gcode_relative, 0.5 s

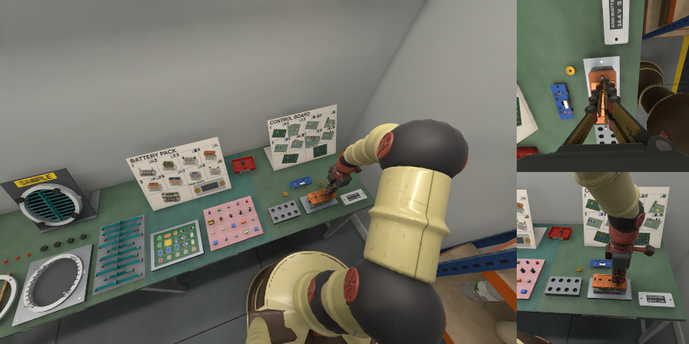R 472 -187 101, 0 0 -100, -97 -24 0, 1. Base. Camera 47 186 938, 55 -3 -83, -5 -100 0

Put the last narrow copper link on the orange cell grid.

G91 G1 X-0.2 Y-0.1 Z-1.2 A0.0 B0.0 C0.5 S15.0
